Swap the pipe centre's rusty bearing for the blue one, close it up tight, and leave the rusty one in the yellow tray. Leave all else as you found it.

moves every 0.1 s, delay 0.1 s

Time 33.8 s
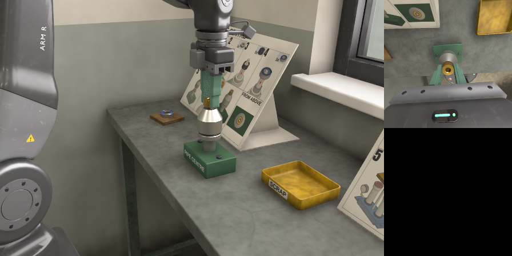C523 R509567443500600500549500413028e448468388

R500498499500486500500
R500498499500491500500
hold
hold
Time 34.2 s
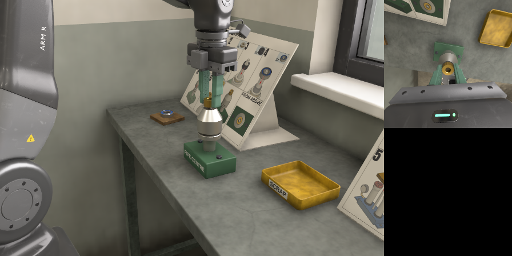C523 R509567443500600500565500424028e448468387

hold
R500498499500500500514
R500498499500500500510
hold
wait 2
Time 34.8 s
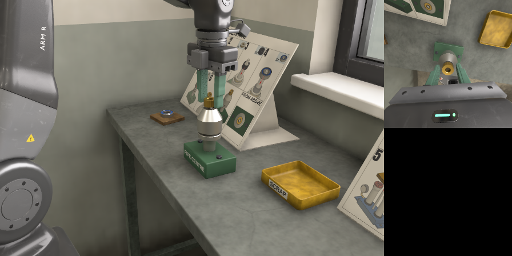C523 R509567443500600500565500424042e448468387

hold
R499499499500501500500
R499499499500504500500
R499500499500509500500
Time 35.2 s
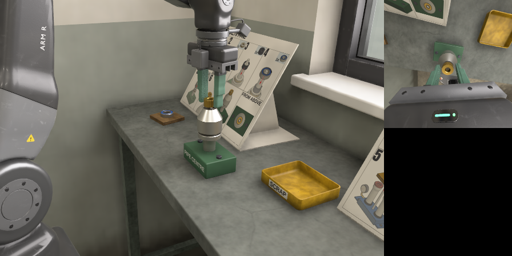C523 R509567443500600500564500423038e448468387

R499501499500514500500
R499500500500521500500
R500499500500528500500
R500499499500536499500
